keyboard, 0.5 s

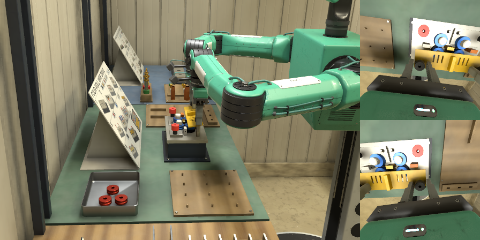R 65 502 1473, 0 100 0, -19 0 98, 35. L 77 503 1306, 0 100 0, -1 0 100, 35. Base. Camera 633, 1 36 93, 100 -3 0

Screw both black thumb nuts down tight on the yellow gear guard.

R> q27 x12 L> q27 x14
